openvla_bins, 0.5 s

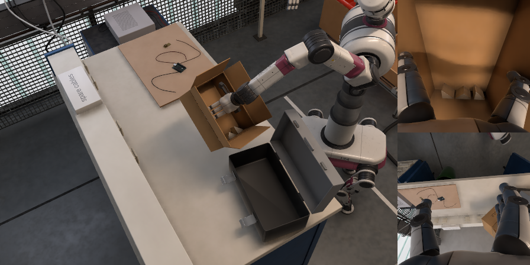R 420 -658 1969, -21 71 67, 48 67 -56, 126, tips 0 -75 145, 23 74 147, 0 74 147, -23 74 147. L 90 -108 1802, -46 22 86, 73 -46 50, 126, tips 0 91 131, 23 -95 136, 0 -95 136, -23 -95 136. Camera 2525, -7 -61 -79

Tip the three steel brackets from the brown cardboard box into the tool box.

128 128 128 128 128 128 255 128 128 128 128 128 128 128 128 128 128 128 128 117 161 61 80 90 110 255 128 128 128 128 128 128 128 128 128 128 128 128
